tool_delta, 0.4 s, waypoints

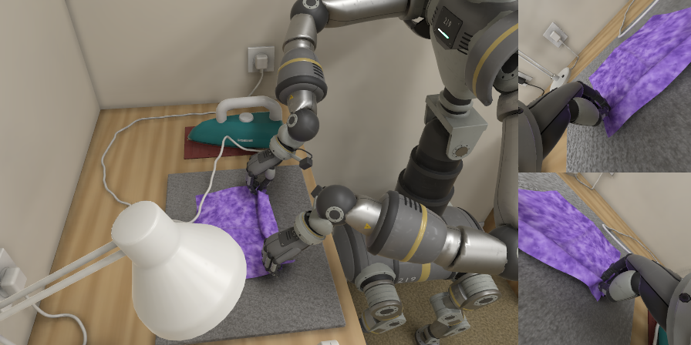R 11 697 678, 2 100 0, -99 1 -15, 0, tips 15 44 100, 17 54 105, 3 43 104, -11 45 102, -23 47 92. L 48 699 468, 1 100 0, 99 -2 16, 0, tips 14 -50 98, 18 -54 104, 3 -43 103, -10 -48 102, -23 -50 92. Camera 1633, 1 69 73, 100 -1 0

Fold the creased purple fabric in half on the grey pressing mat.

R500493490500500500500t501513492i500489497m501496498r500501500l500499500 L500508488499500500500t501492495i500510497m500501499r500499500l500500500
